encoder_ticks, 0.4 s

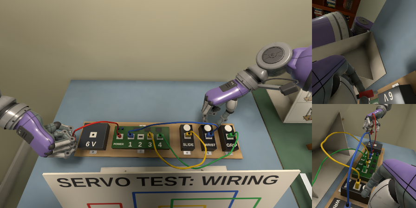R joints 107 65 -111 108 130 -60 -58, 323 -182 925, -41 4 -91, 3 100 3, 14, tips 16 27 124, 15 68 125, 6 44 74, -10 40 66. L joints 34 89 -42 121 -50 66 18, 264 231 927, 30 -60 -74, 91 41 4, 1, tips 18 -34 106, 19 -56 107, 7 -45 63, -10 -43 56. Torso joints 467. Base. Head 0 59. Camera 137 0 1340, 52 0 -86, 0 -100 0
3263,2783,786,3276,3522,1365,1385,14,16,27,124,15,68,125,6,44,74,-10,40,66,2433,3065,1565,3423,1483,2796,2254,1,18,-34,106,19,-56,107,7,-45,63,-10,-43,56,467,0,0,2048,2048,2718

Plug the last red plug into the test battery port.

3263,2783,786,3276,3522,1365,1385,14,16,27,124,15,68,125,6,44,74,-10,40,66,2398,3000,1555,3316,1630,2783,2030,0,19,-41,103,20,-50,104,7,-45,63,-10,-43,56,467,0,0,2048,2048,2718
